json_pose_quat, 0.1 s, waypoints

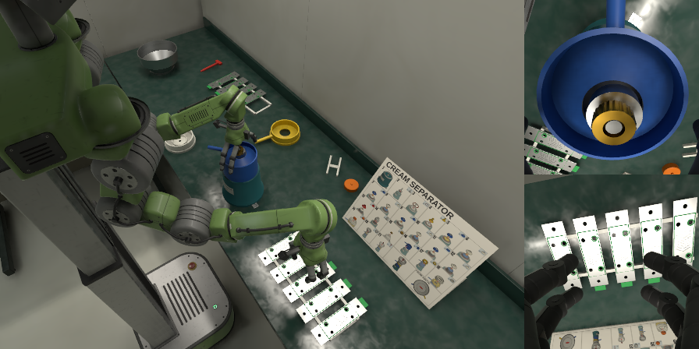R 377 -448 1013, 0 0 -100, 16 99 0, 60, tips 18 -38 147, 18 38 147, -18 38 147, -18 -38 147. L 447 40 1002, 0 0 -100, 88 47 0, 126, tips 19 89 137, 18 -89 137, -18 -89 137, -18 89 137. Base. Camera 58 -735 1919, 34 54 -77, 83 -55 -2
{"right": {"position": [0.377, -0.448, 1.013], "rotation": [0.002, -0.078, -0.997, 0.000], "gripper": 0.060, "thumb": [0.018, -0.038, 0.147], "index": [0.018, 0.038, 0.147], "middle": [-0.018, 0.038, 0.147], "ring": [-0.018, -0.038, 0.147]}, "left": {"position": [0.447, 0.040, 1.002], "rotation": [0.001, 0.513, 0.858, 0.000], "gripper": 0.126, "thumb": [0.019, 0.089, 0.137], "index": [0.018, -0.089, 0.137], "middle": [-0.018, -0.089, 0.137], "ring": [-0.018, 0.089, 0.137]}, "base": [0.000, 0.000, 0.000]}

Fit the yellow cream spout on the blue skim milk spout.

{"right": {"rotation": [0.001, -0.076, -0.997, 0.000]}, "left": {"position": [0.447, 0.040, 1.037], "rotation": [0.000, 0.513, 0.858, 0.001], "index": [0.018, -0.089, 0.136]}}
